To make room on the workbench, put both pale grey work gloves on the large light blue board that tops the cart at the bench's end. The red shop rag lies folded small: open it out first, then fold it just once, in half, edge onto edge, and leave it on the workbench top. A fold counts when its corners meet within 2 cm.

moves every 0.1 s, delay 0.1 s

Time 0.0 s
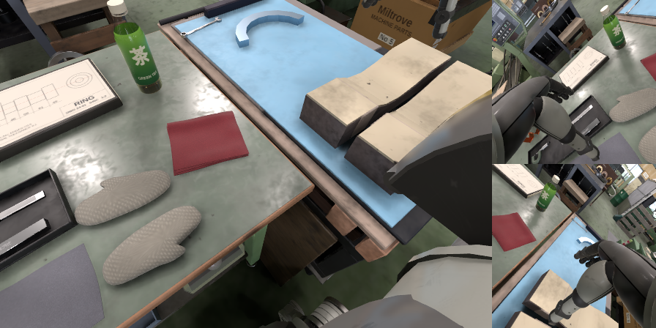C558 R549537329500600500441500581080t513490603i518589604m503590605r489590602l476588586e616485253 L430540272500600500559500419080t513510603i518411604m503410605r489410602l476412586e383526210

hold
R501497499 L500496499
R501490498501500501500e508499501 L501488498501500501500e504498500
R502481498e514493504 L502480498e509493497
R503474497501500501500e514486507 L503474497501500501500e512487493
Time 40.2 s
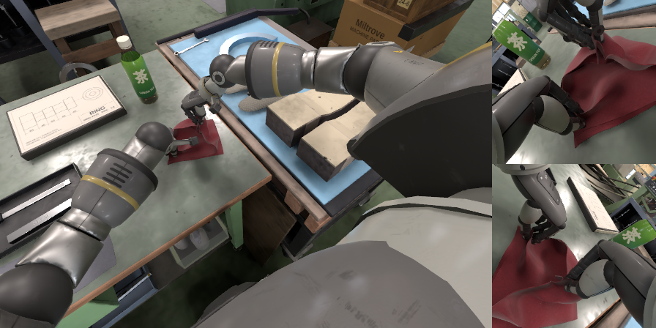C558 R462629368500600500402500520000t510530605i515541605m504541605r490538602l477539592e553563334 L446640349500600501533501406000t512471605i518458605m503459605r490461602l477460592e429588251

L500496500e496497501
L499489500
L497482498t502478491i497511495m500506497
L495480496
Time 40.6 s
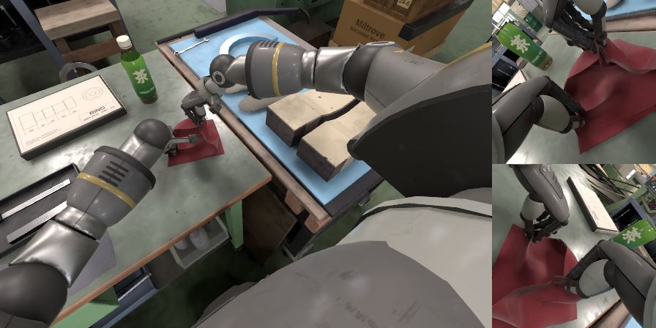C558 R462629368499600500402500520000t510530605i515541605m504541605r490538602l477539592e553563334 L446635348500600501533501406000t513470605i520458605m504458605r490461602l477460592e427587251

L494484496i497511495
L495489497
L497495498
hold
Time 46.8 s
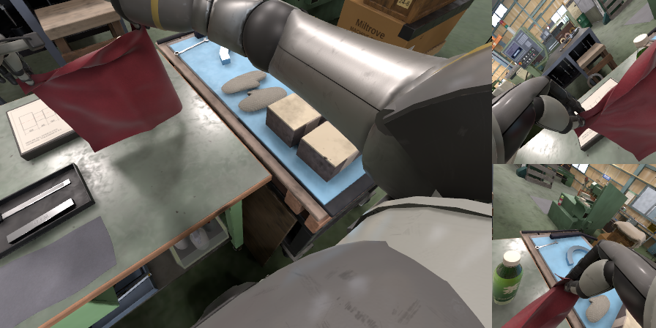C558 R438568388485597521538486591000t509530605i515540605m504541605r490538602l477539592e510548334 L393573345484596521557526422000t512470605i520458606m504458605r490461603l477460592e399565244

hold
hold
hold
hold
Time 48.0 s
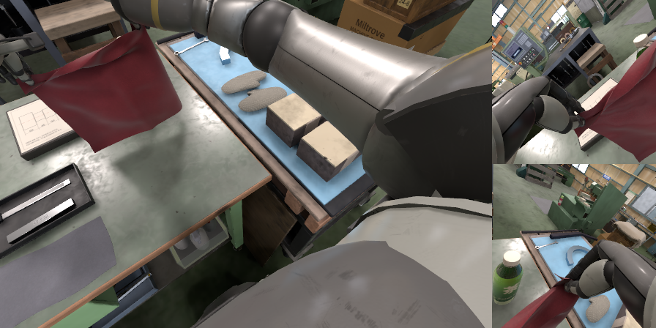C558 R438568388485597521538486591000t509530605i515540605m504541605r490538602l477539592e510548334 L393573345484596521557526422000t512470605i520458606m504458605r490461603l477460592e399565244

hold
hold
hold
R500500500499504501500
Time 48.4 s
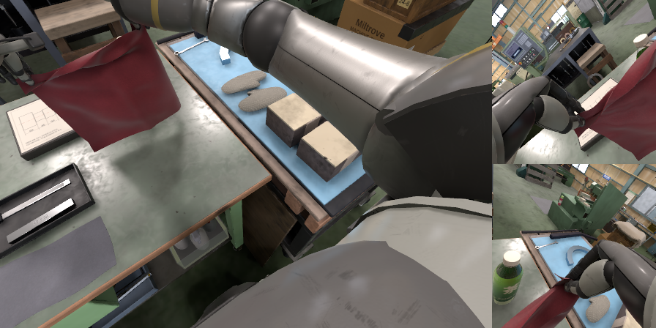C558 R438568388485597521538486591000t509530605i515540605m504541605r490538602l477539592e510548334 L393573345484596521557526422000t512470605i520458606m504458605r490461603l477460592e399565244

R500500500499508502500e493495498
R500499500498512502500 L500500500
R501499500498515503500
R501500500498517504500
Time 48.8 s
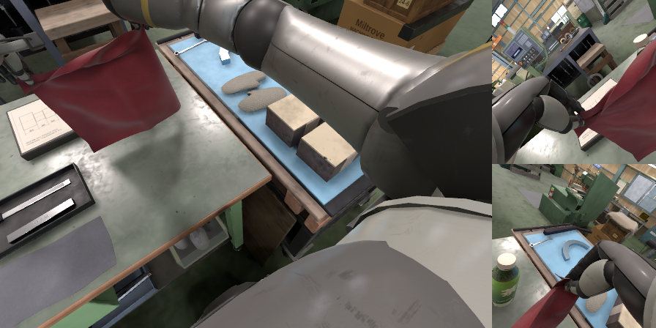C558 R438568388485597521554490584000t509530605i515540605m504541605r490538602l477539592e505547333 L393573345484596521557526422000t512470605i520458606m504458605r490461603l477460592e399565244

R500500500497518504500
R500500500497517503500
R500500500498516503500
R501500501498512503500
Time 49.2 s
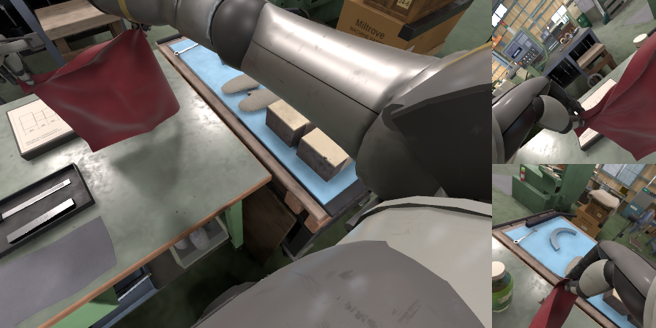C558 R438568388485597521574497567000t509530605i515540605m504541605r490538602l477539592e498544329 L393573345484596521557526422000t512470605i520458606m504458605r490461603l477460592e399565244

R501500501499508502500
R500500500
R500499499500501500500 L500500500
R500500500
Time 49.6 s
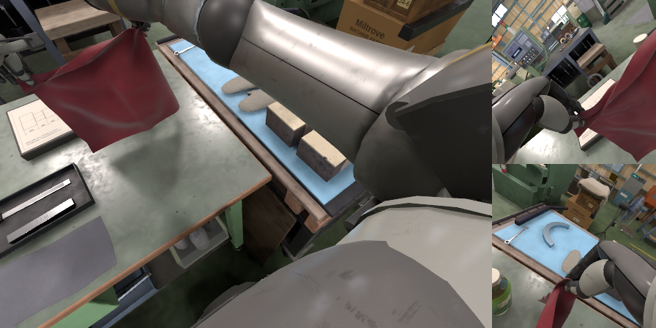C558 R438568388485597521579499562000t509530605i515540605m504541605r490538602l477539592e496543328 L393573345484596521557526422000t512470605i520458606m504458605r490461603l477460592e399565244

hold
hold
hold
hold
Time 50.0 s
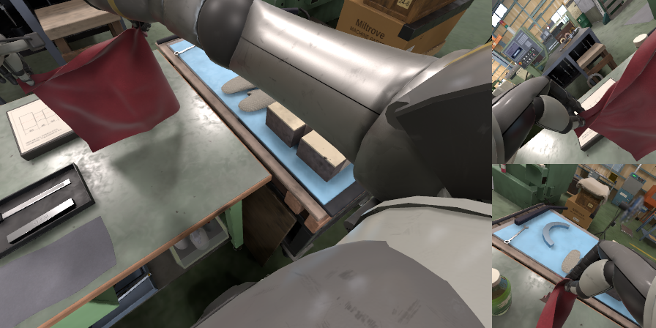C558 R438568388485597521579499562000t509530605i515540605m504541605r490538602l477539592e495543328 L393573345484596521557526422000t512470605i520458606m504458605r490461603l477460592e399565244

hold
hold
hold
hold
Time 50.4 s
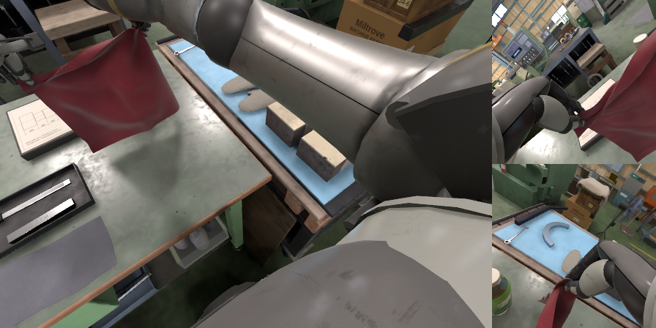C558 R438568388485597521579499562000t509530605i515540605m504541605r490538602l477539592e495543328 L393573345484596521557526422000t512470605i520458606m504458605r490461603l477460592e399565244

hold
hold
R507504505 L507504505
R514509510 L513509510
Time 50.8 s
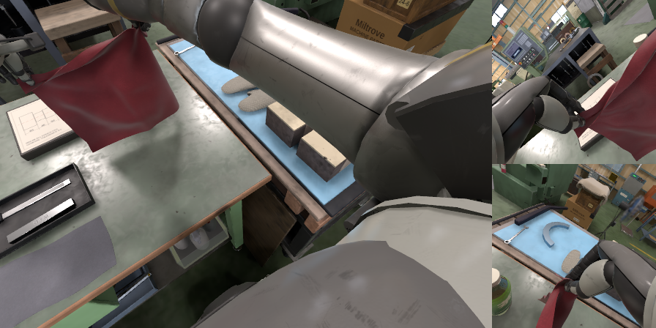C558 R439568389485597521579499562000t509530605i515540605m504541605r490538602l477539592e497543329 L394574346484596521557526422000t512470605i520458606m504458605r490461603l477460592e400565245

R514516509 L513516508
R506519502 L507520502
R499519494 L499520495e498508491
R494516490 L494516490
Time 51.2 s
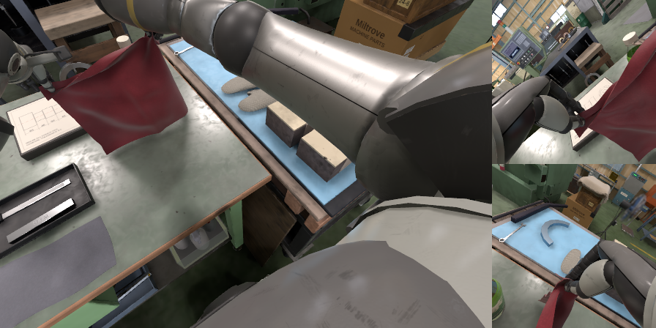C558 R442576390485597521579499562000t509530605i515540605m504541605r490538602l477539592e500548329 L397581347484596521557526422000t512470605i520458606m504458605r490461603l477460592e402569245

R491513487 L491512486
R488508484e494503496 L489508485
R489506485 L488507485
R491505488 L490506487
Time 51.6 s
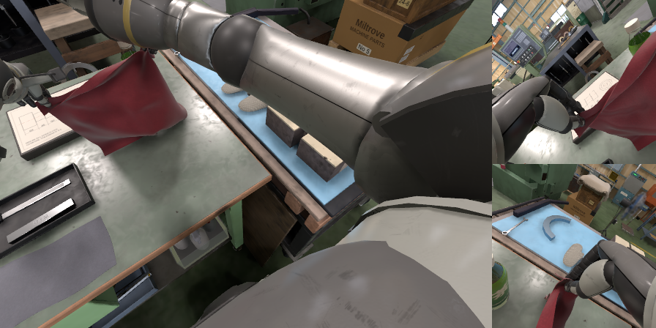C558 R438580384485596521579499562000t509530605i515540605m504541605r490538602l477539592e498551327 L393586341484596521557526422000t512470605i520458606m504458605r490461603l477460592e399571238

R494504492 L494503493
hold
hold
R501500501
hold
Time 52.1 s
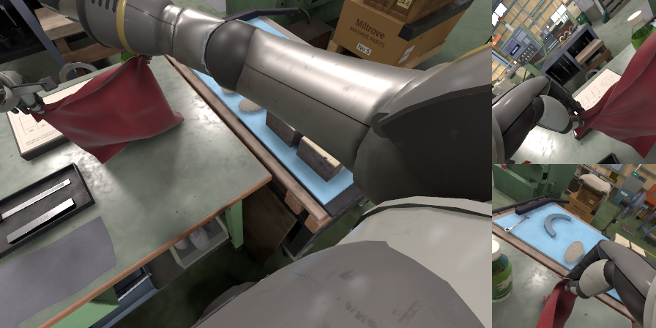C558 R437581382485597521579499562000t509530605i515540605m504541605r490538602l477539592e497551327 L391586339484596521557526422000t512470605i520458606m504458605r490461603l477460592e398571236

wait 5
R500500500
hold
hold
hold
hold
R496490500 L497491500
R493481501 L493481501
R493477501 L493477500
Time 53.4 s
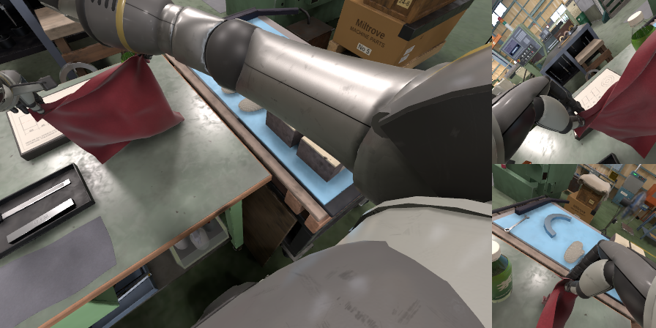C558 R436578382485597521579499562000t509530605i515540605m504541605r490538602l477539592e495549326 L390583339484596521557527422000t512470605i520458606m504458605r490461603l477460592e397570236

R497482500 L497482499
R506497498 L505497499
R514513496 L514512497
R518520497 L518520496
